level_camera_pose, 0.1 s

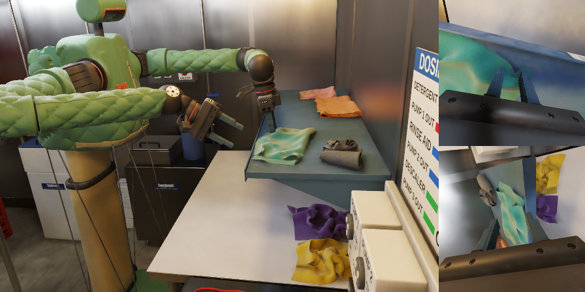R 18 325 968, 84 53 -10, -53 85 5, 50. L 155 377 1179, 16 99 -4, 22 0 98, 29. Base. Camera 1646, -3 34 94, 100 8 0
R505581492584553490447585505050 L539594545516599496522500598029 B500500500

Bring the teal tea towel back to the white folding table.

R504581492
